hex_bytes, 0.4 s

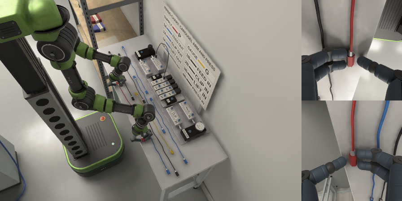R -43 1300 554, 13 98 -15, 92 -6 40, 17, tips 0 -17 129, 12 17 131, -12 17 131. L -228 1301 974, -3 98 19, -90 6 -44, 17, tips 0 18 130, 12 -16 131, -12 -16 131. Base. Camera 2105, 0 84 54, 100 0 0

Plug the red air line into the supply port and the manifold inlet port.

80F800812800800800DD98008008008008008008008008008087F680F800800800DD5800800800800800800800800800800800800
